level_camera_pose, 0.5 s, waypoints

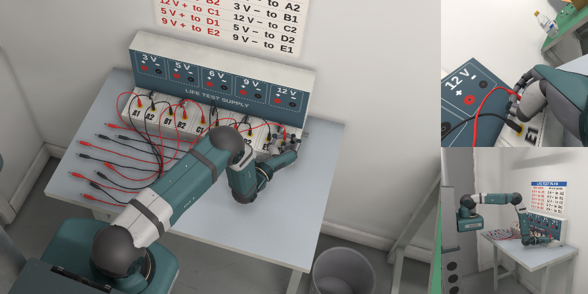R 204 1431 1004, 8 -3 100, 100 2 -8, 0, tips 18 36 105, 19 55 107, 7 45 63. Base. Camera 1517, 0 83 55, 100 0 0
R551858501508497600600502492000t500500500i500500500m500500500 B500500500

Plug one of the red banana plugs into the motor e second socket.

R551861502508500600600505492000t502513493i503486490
